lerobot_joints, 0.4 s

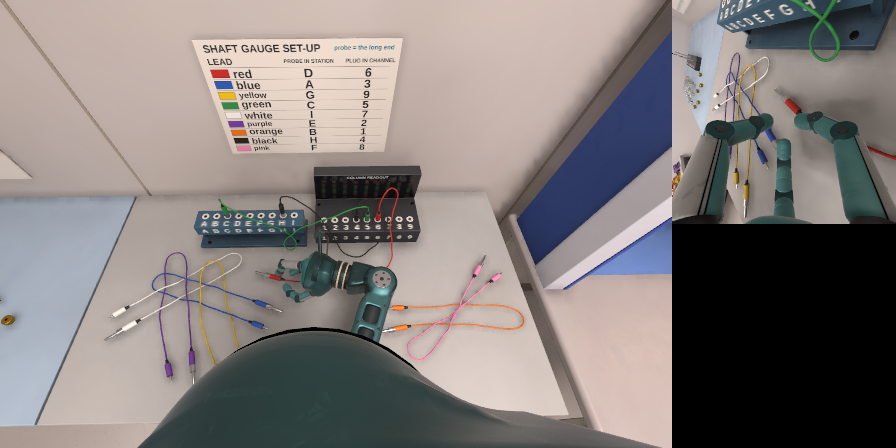R joints 31 1 89 90 -93 90, 441 39 920, 36 68 -64, -30 -57 -76, 30, tips 0 -24 152, 20 12 153, -20 12 153. Torso joints 752. Base. Camera 93 -14 1636, 55 -11 -82, -20 -98 0
{"j1.pos": 31.0, "j2.pos": 1.4, "j3.pos": 89.1, "j4.pos": 89.8, "j5.pos": -93.3, "j6.pos": 90.4, "grip.pos": 20, "thumb_x.pos": 0.0, "thumb_y.pos": -23.5, "thumb_z.pos": 152.4, "index_x.pos": 19.9, "index_y.pos": 11.5, "index_z.pos": 152.9, "middle_x.pos": -20.0, "middle_y.pos": 11.6, "middle_z.pos": 152.6, "t1.pos": 752.2, "forward.pos": 0.0, "left.pos": 0.0, "turn_left.pos": 0.0}

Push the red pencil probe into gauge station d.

{"j1.pos": 31.0, "j2.pos": 1.4, "j3.pos": 89.0, "j4.pos": 89.7, "j5.pos": -93.2, "j6.pos": 90.4, "grip.pos": 20, "thumb_x.pos": 0.0, "thumb_y.pos": -23.5, "thumb_z.pos": 152.4, "index_x.pos": 19.7, "index_y.pos": 11.8, "index_z.pos": 152.9, "middle_x.pos": -20.0, "middle_y.pos": 11.4, "middle_z.pos": 152.4, "t1.pos": 752.1, "forward.pos": 0.3, "left.pos": 0.0, "turn_left.pos": 0.0}
